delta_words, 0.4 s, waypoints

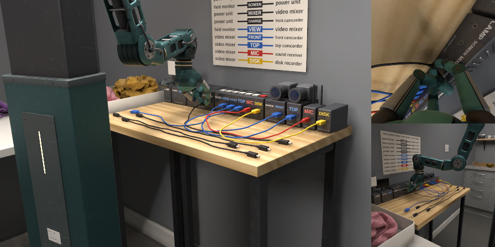R 45 315 1472, 42 82 38, 60 -57 56, 21, tips 0 30 105, 11 7 154, -11 7 154. Base. Camera 355, -1 26 97, 100 5 0

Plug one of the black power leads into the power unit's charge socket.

R right 5 down 1 away 3 tipaway 0 close 15t500500500i485491491m514491491
